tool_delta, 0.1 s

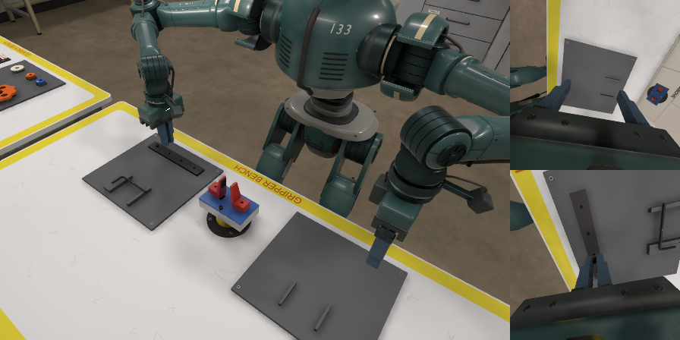R -227 584 741, 0 100 0, -60 0 -80, 9. L 224 457 328, 0 100 -1, -59 -1 -81, 85. Base. Camera 1459, 2 68 73, 100 -3 0

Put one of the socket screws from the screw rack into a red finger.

R529505477500500500491 L500500500
